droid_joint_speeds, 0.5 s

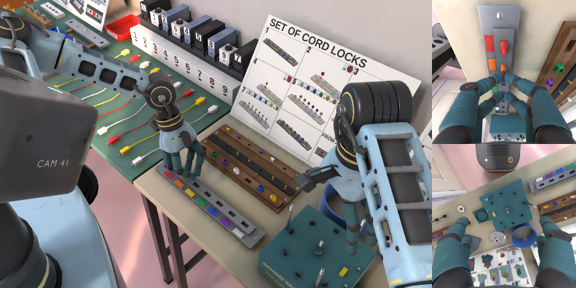R joints 89 1 -73 72 -96 106 160, 472 56 248, 0 0 -100, 0 100 0, 112, tips 19 -66 131, 19 66 131, -19 66 131, -19 -66 131. L joints 50 105 -81 121 -77 48 29, 324 383 55, 13 -31 -94, 93 38 0, 0, tips 19 8 130, 19 -7 130, -19 -7 131, -19 8 130. Torso joints 679. Base. Camera 158 -196 791, 26 63 -73, 92 -40 -2

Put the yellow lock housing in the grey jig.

[0.00, 0.00, 0.00, 0.00, 0.00, 0.00, 0.00, 0.00, 0.000, 0.000, 0.000, 0.000, 0.000, 0.000, 0.000, 0.000, 0.000, 0.000, 0.000, 0.000, 0.05, -0.57, 0.24, -0.15, -0.32, 0.26, 0.56, 0.87, 0.000, 0.005, 0.001, 0.000, -0.006, 0.001, 0.000, -0.006, 0.001, 0.000, 0.006, 0.001, 0.000, 0.000, 0.000, 0.000]
